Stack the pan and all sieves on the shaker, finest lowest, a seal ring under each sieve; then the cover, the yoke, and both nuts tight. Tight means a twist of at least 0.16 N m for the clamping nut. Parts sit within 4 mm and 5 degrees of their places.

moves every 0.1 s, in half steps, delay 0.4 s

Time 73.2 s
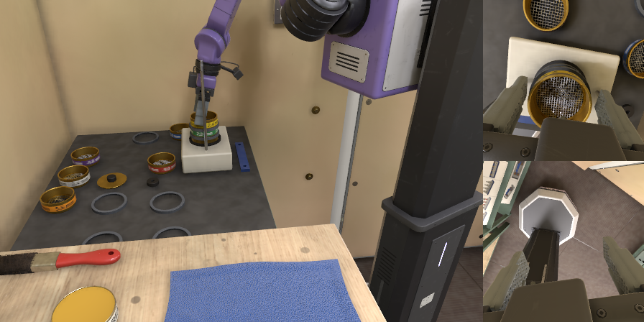C529 R583553526500600500566500575094e658465541 L471604502480598497489500599086e521476493

L395528428498552477478
L403536411497560479500
L417542395496566486500
L428546386498570492500
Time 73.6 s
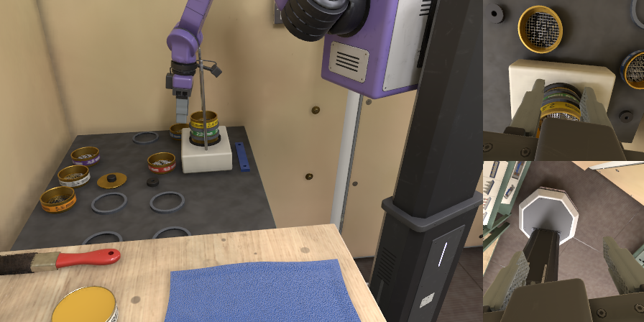C529 R583553526500600500566500575094e658465541 L457605498492600500501500600042e503478486

L440548378498572496500
L447548375500574500500
L453546374501572502500
L459544376502572504500
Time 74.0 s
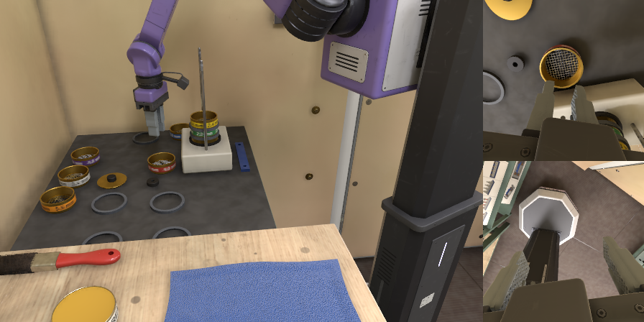C529 R582553526500600500566500575094e658465541 L443611483502600499535500594024e485485473

L466542386502566504500
L474538397502558504500
L479532419502546504500
L487526440501534502500
